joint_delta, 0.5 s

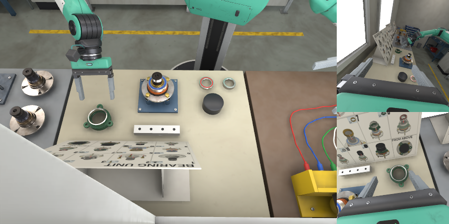R joints 108 64 -115 118 -114 46 44, 622 -278 118, 59 23 -77, 36 -93 -1, 88. L joints 14 66 12 118 -55 62 -36, 502 319 306, 40 -89 -24, -91 -41 3, 110. Torso joints 604. Camera 891 64 717, -43 -15 -89, -34 94 0

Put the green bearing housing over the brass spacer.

R462455495443445497578500 L496498503501499500498500 T502
